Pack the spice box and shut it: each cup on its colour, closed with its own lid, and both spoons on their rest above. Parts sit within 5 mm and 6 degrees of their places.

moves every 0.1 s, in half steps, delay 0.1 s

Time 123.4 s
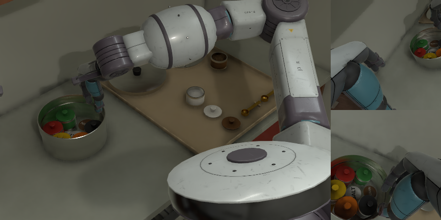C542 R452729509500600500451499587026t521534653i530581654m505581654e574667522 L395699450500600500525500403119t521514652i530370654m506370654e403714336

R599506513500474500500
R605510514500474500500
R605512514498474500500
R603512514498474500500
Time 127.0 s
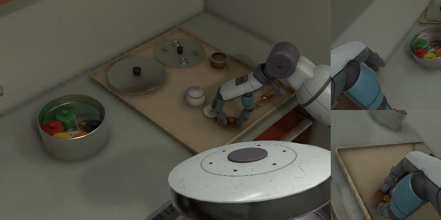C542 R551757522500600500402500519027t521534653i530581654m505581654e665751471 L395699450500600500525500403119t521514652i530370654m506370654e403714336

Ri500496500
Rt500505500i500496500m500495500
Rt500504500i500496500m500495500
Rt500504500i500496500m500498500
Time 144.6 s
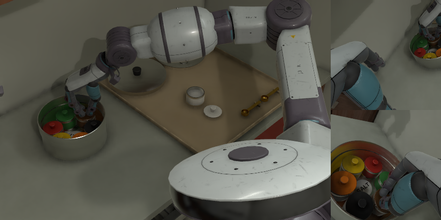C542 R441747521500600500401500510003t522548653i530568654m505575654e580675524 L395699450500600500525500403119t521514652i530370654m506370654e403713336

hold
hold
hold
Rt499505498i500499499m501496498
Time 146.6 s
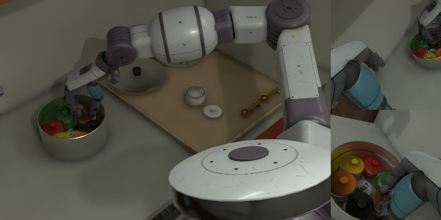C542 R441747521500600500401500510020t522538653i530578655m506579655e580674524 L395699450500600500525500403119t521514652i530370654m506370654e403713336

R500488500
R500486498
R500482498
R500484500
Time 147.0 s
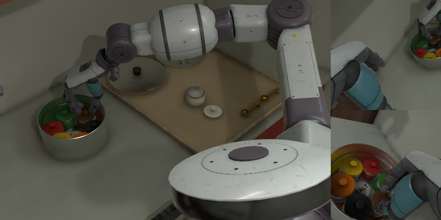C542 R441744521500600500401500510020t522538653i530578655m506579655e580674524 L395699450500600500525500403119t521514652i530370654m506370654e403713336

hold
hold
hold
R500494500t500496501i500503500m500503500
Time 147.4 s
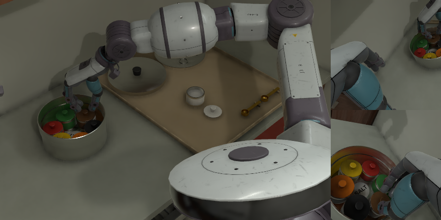C542 R441742521500600500401500510020t522538653i530578655m506579655e580673524 L395699450500600500525500403119t521514652i530370654m506370654e403713336

R500482500
R500470500
R502460498t500499500
R508448499
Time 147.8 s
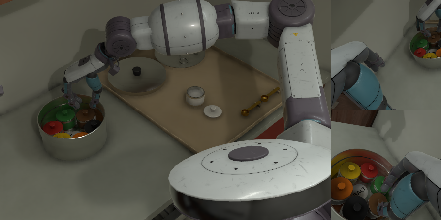C542 R441738521500600500401500510026t522535654i530581655m506581655e580672523 L395699450500600500525500403119t521514652i530370654m506370654e403713336

R520442500
R547458507500494500500
R575482514500486500500
R596502521500484500500e589554500
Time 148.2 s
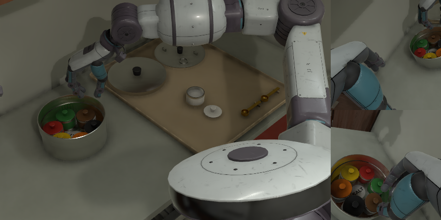C542 R447729522500600500400500508026t522535653i530581655m506582655e586671523 L395699450500600500525500403119t521514652i530370654m506370654e403713336

R604510520498484500500
R605512518498484498500
R601512513500482498500
R601510511500482498500
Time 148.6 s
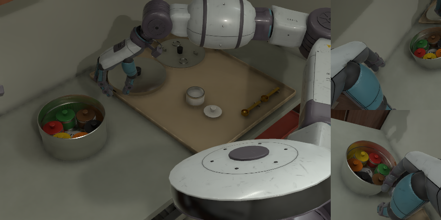C542 R465730525499600500400499498026t522535653i530581655m506582655e605682522 L395699451500600500525500403119t521514652i530370654m506370654e403713336

R605512512498484498500
R607510516498484498500
R607510516498484498500
R605510518498484498500
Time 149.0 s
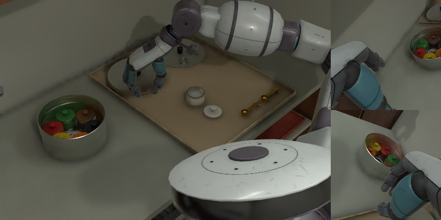C542 R488732528499600500401499485026t522535653i530581655m506582655e622695517 L395699450500600500525500403119t521514652i530370654m506370654e403713336

R603510518498484498500
R600510519500484498500
R601510517500484498500
R597510515498484498500
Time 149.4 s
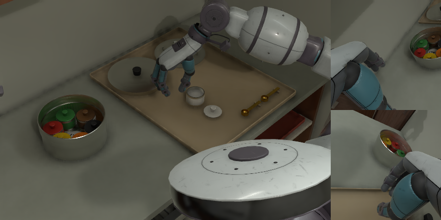C542 R509734532499600500403499474026t522535653i530581655m506582655e636709511 L395699450500600500525500403119t521514652i530370654m506370654e403713336

R591510514498486498500
R583510513500486496500
R577512513500488496500e529532473
R567518510500488498500
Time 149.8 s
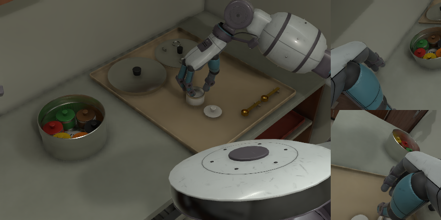C542 R525736534499600500406499465026t522535653i530581655m506582655e644721504 L395699450500600500525500403119t521514652i530370654m506370654e403713336

R557528508498490498500
R542540507
R526550505
R510552501
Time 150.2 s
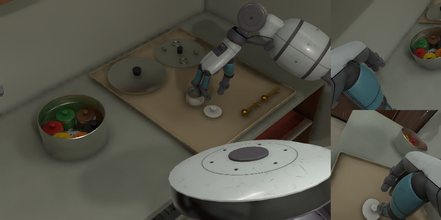C542 R537741536499600500409499459026t522535653i530581655m506582655e649727498 L395699450500600500525500403119t521514652i530370654m506370654e403713336

R502546500
R502542500
R502536500
R500528500
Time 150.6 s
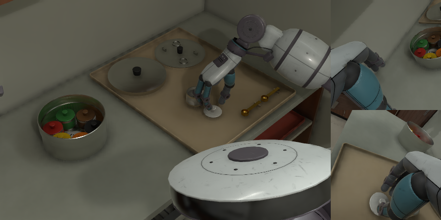C542 R538752536500600500409500459026t522535653i530581655m506582655e651730496 L395699450500600500525500403119t521514652i530370654m506370654e403713336

R500524500e506496497
R500518502
R500512500
hold
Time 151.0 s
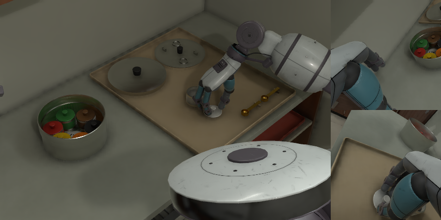C542 R538756536500600500409500459026t522535653i530581655m506582655e652730495 L395699450500600500525500403119t521514652i530370654m506370654e403714336

R500502500
hold
hold
hold
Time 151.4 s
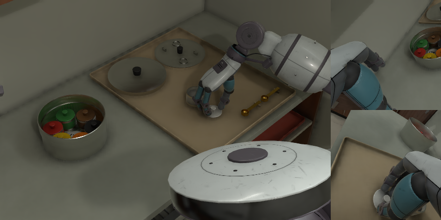C542 R538757536500600500409500459026t522535653i530581655m506582655e652730495 L395699450500600500525500403119t521514652i530370654m506370654e403714336

Rt500505500i500496500m500496500
Rt500506500i500495500m500494500
Rt500506500i500495500m500494500
Rt500505500i500494500m500494500
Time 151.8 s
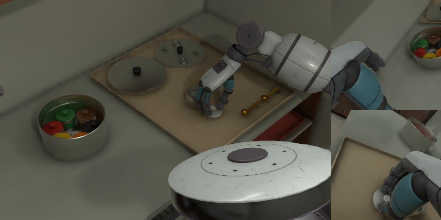C542 R538757536500600500409500459020t522538654i530578655m506578655e652730495 L395699450500600500525500403119t521514652i530370654m506370654e403714336

Rt500505500i500495500m500494500
Rt499505500i500494500m500499500
Rt499501500i500494500m500501499
Ri500494500
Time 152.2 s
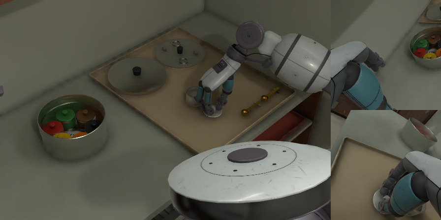C542 R538756536500600500409500459010t522543654i530572655m506573656e652730495 L395699450500600500525500403119t521514652i530370654m506370654e403714336

Ri500494499
Rt500506498i499497498m500496499
Rt501511497i499496498m500495499
hold
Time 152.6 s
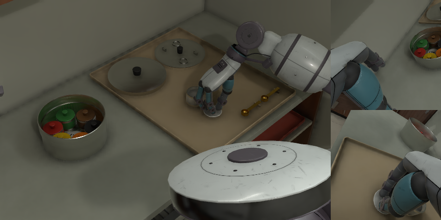C542 R538757536500600500409500459006t521544653i530567654m506574654e652730495 L395699450500600500525500403119t521514652i530370654m506370654e403714336

hold
R500494498i500496498
R500488498i500495498
R500480500
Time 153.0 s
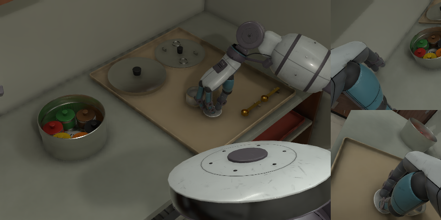C542 R538756536500600500409500459005t521545653i530567654m505574655e652730495 L395699450500600500525500403119t521514652i530370654m506370654e403714336

R498472502m501495498
R498462502t500509497
R498454504
R491452511
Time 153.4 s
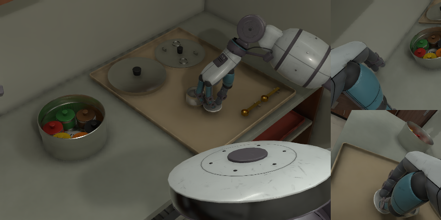C542 R538750536500600500409500459004t521545653i530566654m506574655e651729496 L395699450500600500525500403119t521514652i530370654m506370654e403714336

R479456522
R464472534
R457488541
R457498541
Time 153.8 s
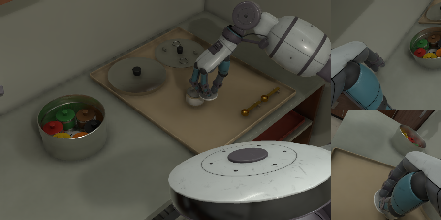C542 R533742541500600500409500459004t521545653i530566654m506574655e647724501 L395699450500600500525500403119t521514652i530370654m506370654e403714336

R462500536t500511497m500494498
R471502529i500495498m500494497
R479504522502500500500
R490510513m500493497
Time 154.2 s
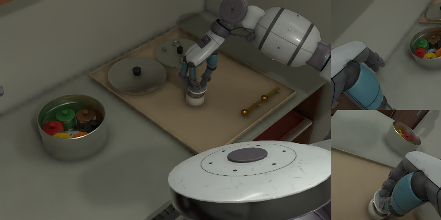C542 R526742548500600499409500459004t521546653i530566654m506574655e640716507 L395699450500600499525500403119t521514652i530370654m506370654e403714336

R495512506t500511497i499496499
hold
hold
hold
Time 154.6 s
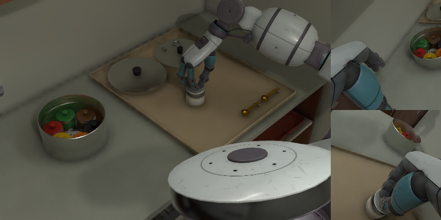C542 R525744549500600500409500459003t521546653i530565654m505574655e639715508 L395699450500600500525500403119t521514652i530370654m506370654e403714336

R502504500
R502506498
R502510498
R500508500
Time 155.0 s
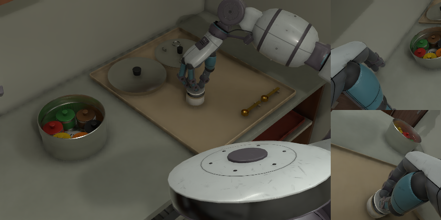C542 R525745549500600500409500459003t521546653i529565654m505574655e640716507 L395699450500600500525500403119t521514652i530370654m506370654e403714336

R500508500
R500508500
R500508500
R500508500
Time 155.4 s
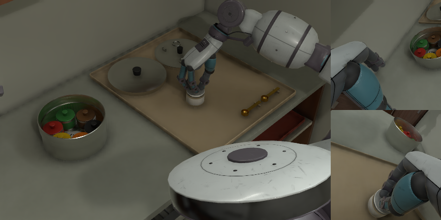C542 R525747549500600500409500459003t521546653i529565654m505574655e640716507 L395699450500600500525500403119t521514652i530370654m506370654e403714336

R500506500
R500508498e504492498
R500508500
R500512500
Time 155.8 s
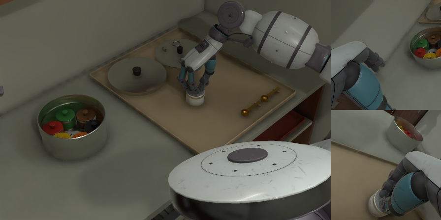C542 R525748549500600500409500459003t521546653i529565654m505574655e640716507 L395699450500600500525500403119t521514652i530370654m506370654e403714336

R500514500
R500516500
R500516500t499511496i500498499m501493497
R500518500
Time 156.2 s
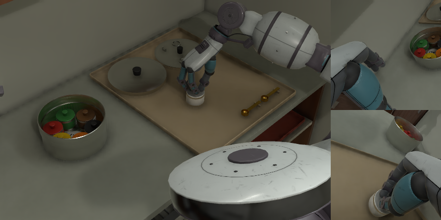C542 R525748549500600501409500459003t521546653i529565654m505574655e641715507 L395699450500600500525500403119t521514652i530370654m506370654e403714336

hold
hold
Rt502512497i500497499m501495499
hold
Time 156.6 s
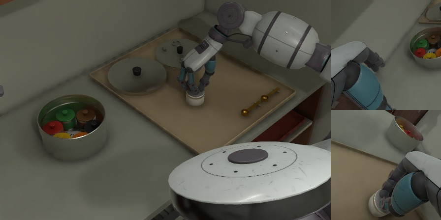C542 R525748549500600501409501459003t521546653i530564653m505574654e641715507 L395699450500600500525500403119t521514652i530370654m506370654e403714336

hold
R500514500
R500508500
R500504500
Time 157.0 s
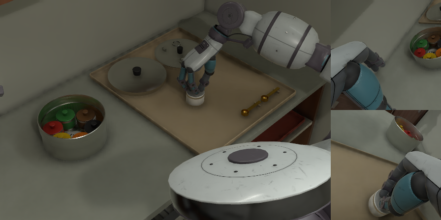C542 R525748549500600501409501459003t522546653i530564653m506574655e641715507 L395699450500600500525500403119t521514652i530370654m506370654e403714336

R500498500
R500494500
R500490500
R500486498t500512496i500495498m500492497
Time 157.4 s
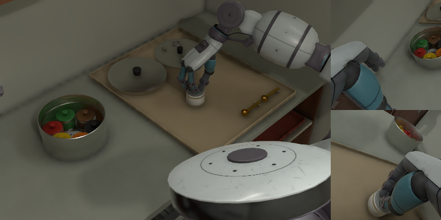C542 R525747549500600500409500459002t522547653i530565654m506575656e640715507 L395699450500600500525500403119t521514652i530370654m506370654e403714336

R500484498
R500488498
hold
hold
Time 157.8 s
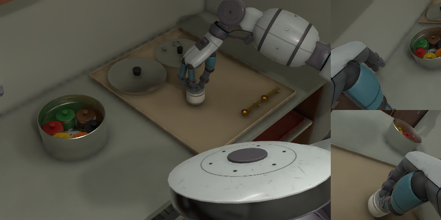C542 R525745549500600500409500459001t522547653i530564653m505574655e640715507 L395699450500600500525500403119t521514652i530370654m506370654e403714336

hold
R500492500
R498484500
R498474500
